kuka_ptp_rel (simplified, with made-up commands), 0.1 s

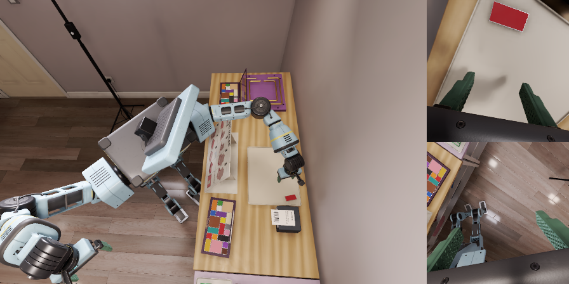R joints 25 134 31 89 137 -112 22, 358 -398 530, 0 0 -100, 0 -100 0, 110. L joints -52 125 57 78 102 -69 -11, 556 443 75, 0 0 -100, -50 -87 0, 68. Torso joints 410. Base. Camera 690 -109 1310, -41 30 -86, 69 72 -7

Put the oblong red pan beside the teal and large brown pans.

L: PTP_REL {A1 -2.33, A2 4.14, A3 0.81, A4 -5.70, A5 1.87, A6 -0.11, A7 -2.66}
